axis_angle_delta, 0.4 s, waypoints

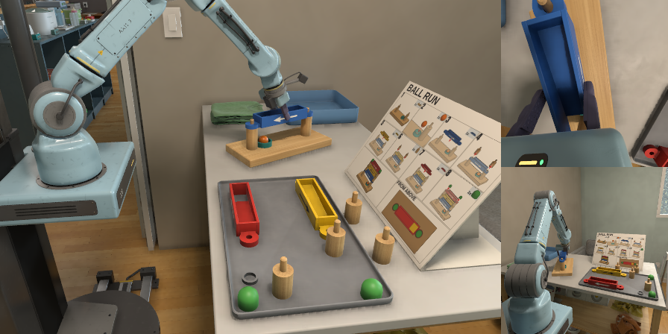R 659 192 123, 39 19 -90, 43 -90 0, 59. Base. Camera 403 -910 496, 12 89 -44, 99 -13 0

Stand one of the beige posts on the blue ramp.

position: -0.5 -3.4 4.9; rotation: 0.00 -0.01 -1.00 4.3; gripper: 5.4
base: 0.0 0.0 0.0
